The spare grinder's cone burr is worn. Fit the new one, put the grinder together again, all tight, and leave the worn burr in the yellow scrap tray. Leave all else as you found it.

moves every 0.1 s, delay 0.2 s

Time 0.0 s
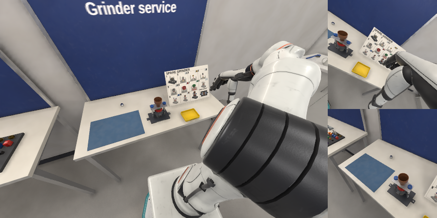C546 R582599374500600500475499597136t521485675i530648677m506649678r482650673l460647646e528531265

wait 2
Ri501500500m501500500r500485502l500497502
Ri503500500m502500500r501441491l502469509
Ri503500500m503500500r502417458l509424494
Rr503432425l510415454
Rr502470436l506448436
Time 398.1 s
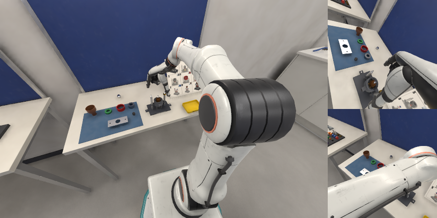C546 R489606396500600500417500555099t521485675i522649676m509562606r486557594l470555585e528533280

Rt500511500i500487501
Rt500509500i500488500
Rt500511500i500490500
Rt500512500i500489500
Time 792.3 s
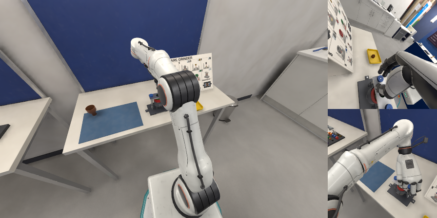C546 R500613401501600500594499465035t521538676i535594678m509594677r486558583l469557575e509547313

R501499499500492500500i500498500m500497500r500500503l500501504
R501499499500485500500t500505500r500500505l501500503
R500499499500478500500t500513498i499494498m499496498r500500502l501500501
R500499498500474500500t500522495i499490498m499491497r500501497l501501497
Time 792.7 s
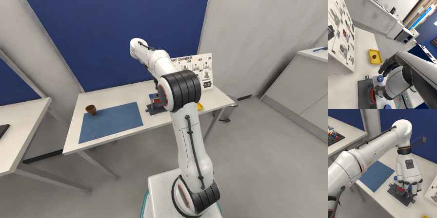C546 R500613401501600500596499473044t522530677i534595678m509596678r486557590l469556582e509546311

R501499498501473500500t501526493i498488497m499488496r500500496l501501496
R501498499501472500500i499490498r500500496l501501496
R501498499501472500500t499488504i501508502m501508503r500500503l500500503
R501498499501473500500t498486504i501509502m501511504r500499504l500499502
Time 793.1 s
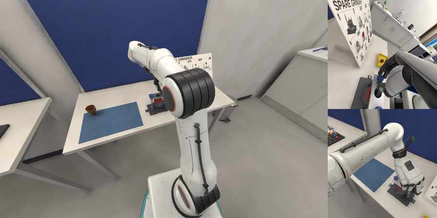C546 R500613401501600500600499506018t523548673i533588676m508587675r486558589l470557581e513540301

R501498499501473501500t498484504i501510502m501512504l500499502
R501498499501473501500t499493501i500502500m500503501r500500503l500499502
R501498498501473501500m500499500
R500499497501473500500i500498499l500500502
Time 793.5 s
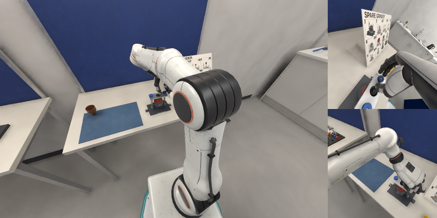C546 R500613401501600500587500550038t522538677i534598679m509598679r486557592l470556582e518535290

R501498498502473500500t500499500
R501499499501473501500t500502500i500499500
R502499499501473501500
R502499500501473501500t500502500
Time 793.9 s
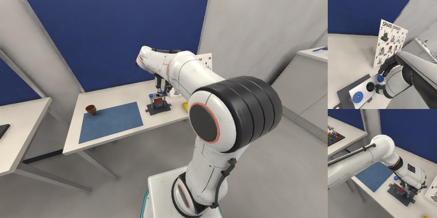C546 R499612400501600500560500580039t521535677i534595678m509596678r486557594l470555585e525533279

R501499499501474501500t499502500
R501499499501476501500
R502499500502477501500
R502499500501479501500
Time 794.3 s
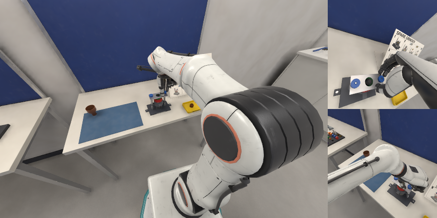C546 R499612400500600499524501597036t522538677i534595678m509596678r486557594l470556585e528532271

R501499499501481501500
R501499499501483501500
R501499500501483501500
R501499500500483500500
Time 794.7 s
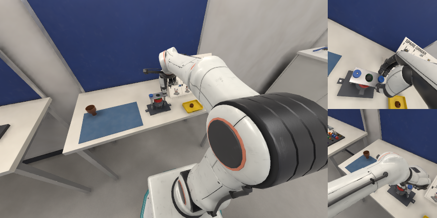C546 R499613400500600500493500600035t521538677i534595678m509595678r486557594l470556585e529532268

R501499500500484500500
R501499500500484501500
R501499500500483501500
R501499500500483501500
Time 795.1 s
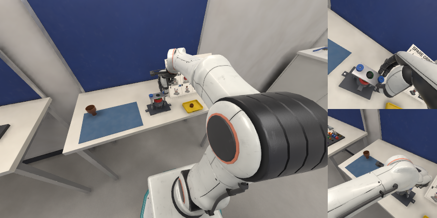C546 R499612400500600500469500595035t521538677i534595678m509595678r486557594l470556585e529532269

R501500500500482501500
R501500500500481501500
R500499500500480501500
R500499499499479501500
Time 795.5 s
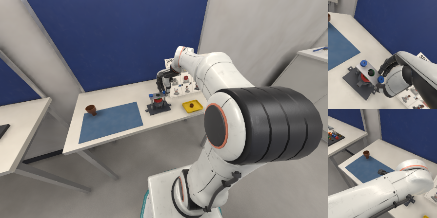C546 R500612400500600501444499583035t521538677i534595678m509595678r486557594l470556585e529532273

R501499499499477500500
R501500500499475500500
R501500500499474501500
R501500500499474501500
